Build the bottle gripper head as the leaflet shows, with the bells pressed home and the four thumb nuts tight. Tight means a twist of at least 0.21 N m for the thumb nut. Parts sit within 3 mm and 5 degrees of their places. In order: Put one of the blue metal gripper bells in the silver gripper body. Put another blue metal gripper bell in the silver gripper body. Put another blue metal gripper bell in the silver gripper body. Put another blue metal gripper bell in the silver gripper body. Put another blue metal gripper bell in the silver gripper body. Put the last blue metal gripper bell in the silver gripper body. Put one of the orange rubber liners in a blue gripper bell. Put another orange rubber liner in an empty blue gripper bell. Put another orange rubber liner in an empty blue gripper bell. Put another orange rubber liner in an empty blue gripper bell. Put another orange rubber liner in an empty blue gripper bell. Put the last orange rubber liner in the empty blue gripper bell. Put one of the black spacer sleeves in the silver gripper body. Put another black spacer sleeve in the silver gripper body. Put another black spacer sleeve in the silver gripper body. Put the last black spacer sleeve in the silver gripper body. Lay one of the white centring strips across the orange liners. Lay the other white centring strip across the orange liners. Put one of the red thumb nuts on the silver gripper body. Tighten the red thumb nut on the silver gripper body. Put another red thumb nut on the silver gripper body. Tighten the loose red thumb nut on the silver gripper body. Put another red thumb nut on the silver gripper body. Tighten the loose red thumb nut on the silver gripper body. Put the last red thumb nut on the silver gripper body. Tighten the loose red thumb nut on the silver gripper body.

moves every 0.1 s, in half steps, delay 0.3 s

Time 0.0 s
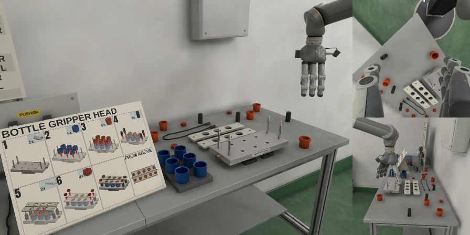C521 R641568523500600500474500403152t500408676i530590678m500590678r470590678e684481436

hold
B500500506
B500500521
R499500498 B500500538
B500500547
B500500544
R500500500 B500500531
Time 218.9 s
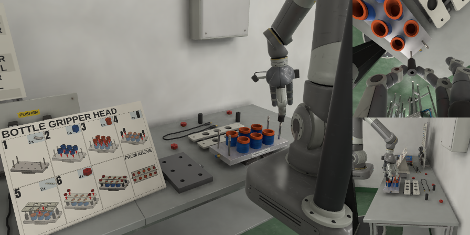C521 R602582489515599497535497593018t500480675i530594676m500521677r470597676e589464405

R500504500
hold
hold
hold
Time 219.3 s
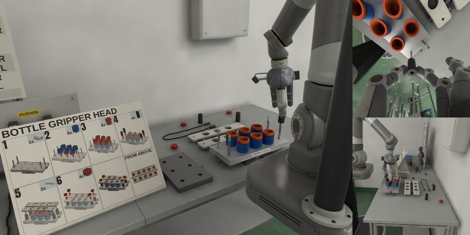C521 R602583489515599497535497593018t500480675i530594676m500521677r470597676e589464406

R499504502
R499508502
R499512502
R500516500
R500518500
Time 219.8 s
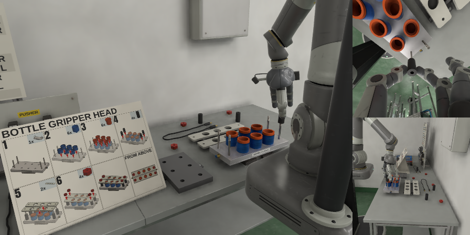C521 R602584489515599497536497593018t500480675i530594676m500521677r470597676e589464407

R497520500
R497522500
R499524502
R500526503
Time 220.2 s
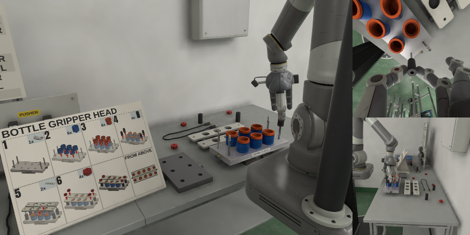C521 R602587490515599497536497593018t500480675i530594676m500521677r470597676e589464410

R500528500
R500528500
R501526498
R503524500
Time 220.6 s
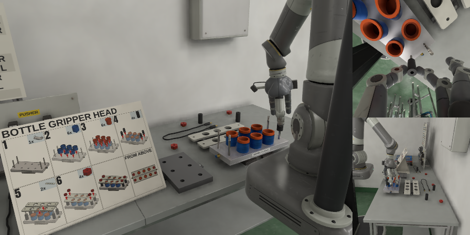C521 R602593490516599497536497593018t500480675i530594676m500521677r470597676e589465414

R502518501
R500514500
R500510497
R500508497
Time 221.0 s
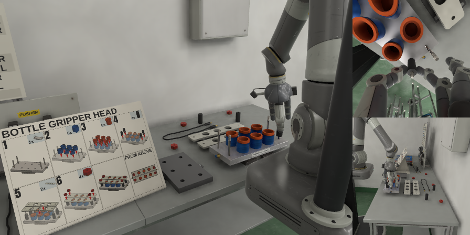C521 R602599490515599497536497593018t500480675i530594676m500521677r470597676e590465418

R500506500
hold
R500500500
hold
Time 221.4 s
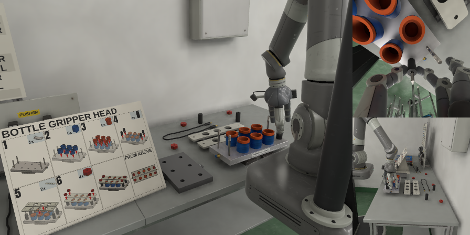C521 R602601489515599497536497593018t500480675i530594676m500521678r470597676e590466419

hold
Rt500506498m500489496
Rt500502499m500496499
Rt500499500m500501500
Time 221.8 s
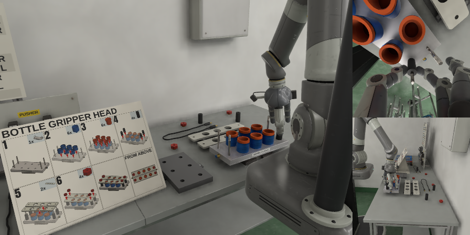C521 R602601489515599497535497593018t500480675i530594676m500521678r470597676e590466419

Rt500498500m500502500
Rt500497500m500503500
Rt500496500m500504500
Rt500490500i500513493m500508500r500513492
Ri500522488m500505500r500520488
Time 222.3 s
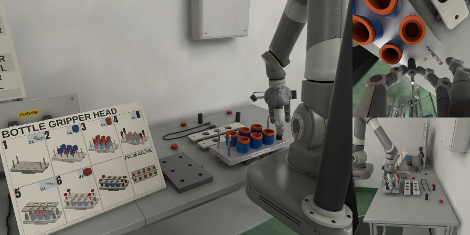C521 R602601489515599497535497593022t500478676i530594676m500523678r470597676e590466419

Rm500503500r500520487
Ri500513492r500513490
Ri500510492
Ri500508493r500505496
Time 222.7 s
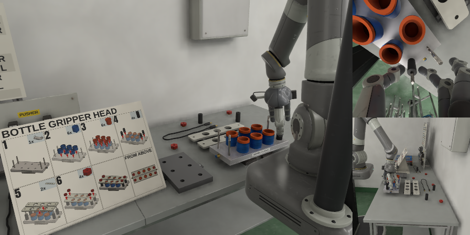C521 R602601489515599497535497593037t500469676i530610668m500530678r470613667e590466419

Ri500506495r500509492
Rr500508493
hold
Rr500502498
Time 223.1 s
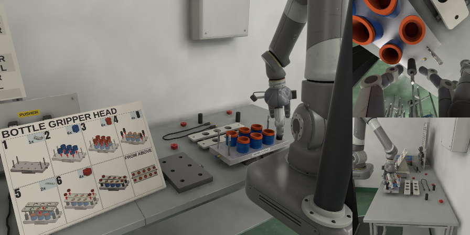C521 R602601489515599497535497593039t500467676i530622659m500530678r470619662e590466419

R500494500
R500488500
R500478500r500502498
R503470500r500503497
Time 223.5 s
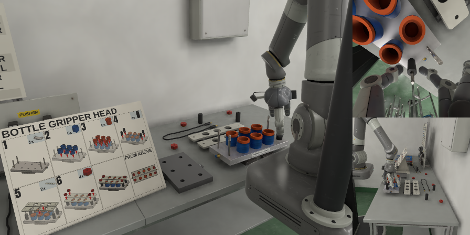C521 R602601489515599497535497593039t500467676i530624657m500530678r470624658e590465418

R503456500
R500448503
R495448514498498499500
R491456528498494499500t500499500m500502500
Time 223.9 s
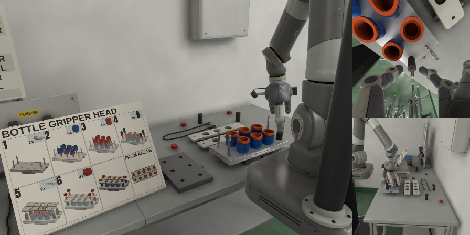C521 R602595489515599498535497593039t500467676i530624657m500530678r470622659e590465413

R486470550498490499500
R483484568497488500500m500501500
R482500582497488500500
R480508591499488502500
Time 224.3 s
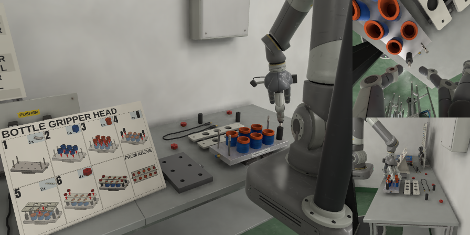C521 R601585494516599498532497595040t500467676i530624657m500531678r470622659e589465413

R478510594499488502500e504524586
R477512598499488502500
R480518598500490503500
R478524597502490501500
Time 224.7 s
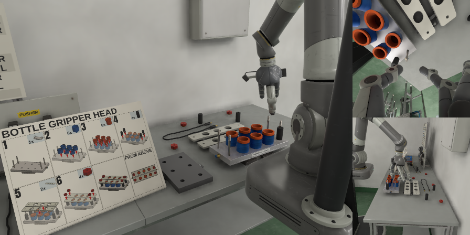C521 R596584512516599497524499597041t500467676i530624657m500532678r470622659e589469431

R476524596502492501500
R476522596502492501500
R476524590503494502500
R474528579503496502500
